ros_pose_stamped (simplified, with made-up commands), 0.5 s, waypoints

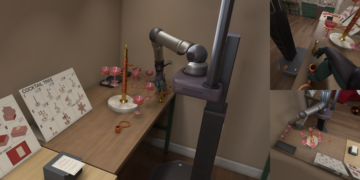R 313 -286 62, -47 5 -88, 10 100 0, 67, tips 15 5 124, 24 87 125, 6 87 125, -10 40 66, -22 39 59. Base. Camera -151 1326 775, 37 -84 -41, -90 -42 6
pose: {position: {x: 0.3126, y: -0.2862, z: 0.0624}, orientation: {x: -0.047, y: -0.969, z: -0.014, w: 0.242}}
gripper: {position: 0.0669}
thumb: {thumb_x: 0.0151, thumb_y: 0.0055, thumb_z: 0.1241}
index: {index_x: 0.0237, index_y: 0.0873, index_z: 0.1250}
middle: {middle_x: 0.0060, middle_y: 0.0875, middle_z: 0.1253}
ring: {ring_x: -0.0098, ring_y: 0.0399, ring_z: 0.0660}
little: {little_x: -0.0215, little_y: 0.0392, little_z: 0.0592}
base: {forward: 0.0000, left: 0.0000, turn_left: 0.000}

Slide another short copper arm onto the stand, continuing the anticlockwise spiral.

pose: {position: {x: 0.3143, y: -0.2885, z: 0.0267}, orientation: {x: -0.048, y: -0.969, z: -0.014, w: 0.242}}
gripper: {position: 0.0667}
thumb: {thumb_x: 0.0152, thumb_y: 0.0056, thumb_z: 0.1241}
index: {index_x: 0.0238, index_y: 0.0871, index_z: 0.1250}
ring: {ring_x: -0.0098, ring_y: 0.0398, ring_z: 0.0661}
little: {little_x: -0.0210, little_y: 0.0390, little_z: 0.0584}
base: {forward: 0.0000, left: 0.0001, turn_left: 0.000}
